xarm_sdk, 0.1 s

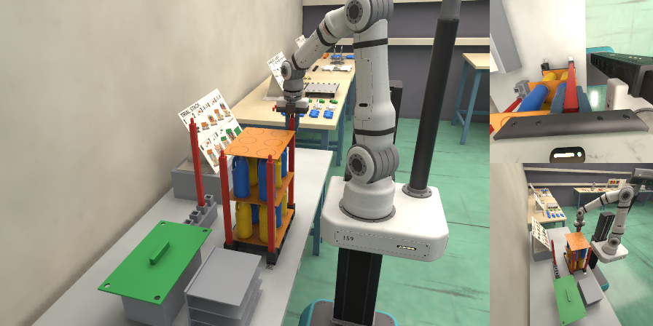R -193 -287 377, 1 0 -100, 0 100 0, 20. Base. Camera 1071 -20 868, -85 -31 -43, -32 95 -5
arm.set_servo_cartesian([-192.9, -287.3, 377.5, -179.8, 0.3, -180.0])
arm.set_gripper_position(151)
base.move(0.0, 0.0, 0.0)

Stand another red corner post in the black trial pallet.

arm.set_servo_cartesian([-192.7, -288.3, 371.3, -179.8, 0.3, -180.0])
arm.set_gripper_position(105)
